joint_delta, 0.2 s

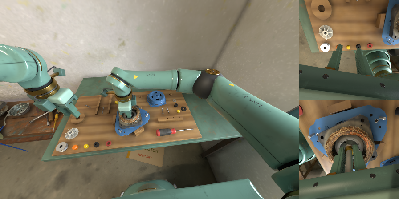R joints 89 1 -89 83 -134 108 -42, 452 64 96, -1 0 -100, 100 -2 -1, 18. L joints 134 59 -124 124 130 -92 70, 411 270 191, 0 -1 -100, -26 -96 1, 30. Torso joints 290. Base. Camera 163 -8 522, 65 -7 -75, -11 -99 0

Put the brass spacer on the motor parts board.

R500500500500500500500482 L502499498501499497505500 B500500500
